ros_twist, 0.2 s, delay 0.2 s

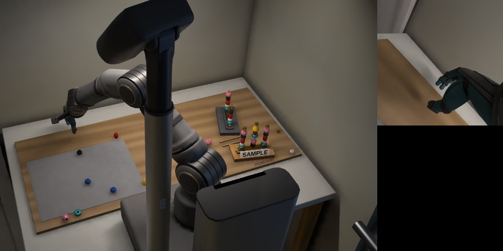R 561 239 53, 0 0 -100, 100 3 0, 37, tips 13 15 104, 20 64 105, 6 64 105. Base. Camera -686 390 1160, 67 -31 -67, -38 -92 5

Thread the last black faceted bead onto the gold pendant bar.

twist: {linear: {x: 0.006, y: 0.000, z: -0.003}, angular: {x: 0.00, y: 0.00, z: 0.00}}
gripper: {position: 0.037}
thumb: {thumb_x: 0.000, thumb_y: 0.000, thumb_z: 0.000}
index: {index_x: 0.000, index_y: 0.000, index_z: 0.000}
middle: {middle_x: 0.000, middle_y: 0.000, middle_z: 0.000}
cmd_vel: {linear: {x: -0.122, y: 0.000}, angular: {z: -0.01}}
